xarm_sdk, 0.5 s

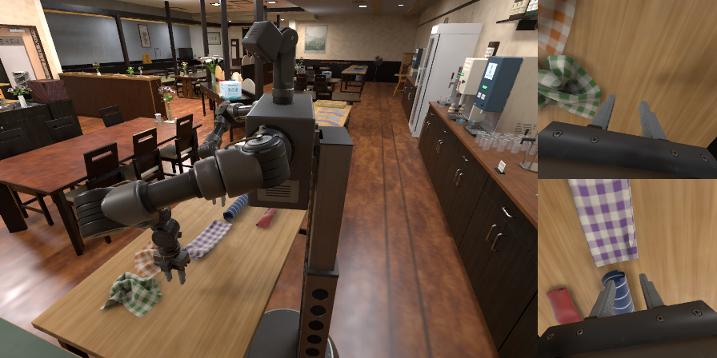R 382 -297 114, 0 0 -100, 97 -24 0, 41. L 404 177 87, 0 0 -100, -99 14 0, 42. Base. Camera -4 829 841, 10 -89 -45, -99 -12 0
right.set_servo_cartesian([381.7, -297.5, 113.8, 179.8, -0.1, 76.2])
right.set_gripper_position(320)
left.set_servo_cartesian([403.6, 177.3, 87.0, -180.0, 0.0, -97.9])
left.set_gripper_position(324)
base.move(0.0, 0.0, 0.0)

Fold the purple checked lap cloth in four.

right.set_servo_cartesian([375.5, -304.7, 113.6, 179.8, -0.1, 75.1])
left.set_servo_cartesian([406.8, 171.1, 87.5, -180.0, 0.0, -98.5])
base.move(0.0, 0.0, 0.2)
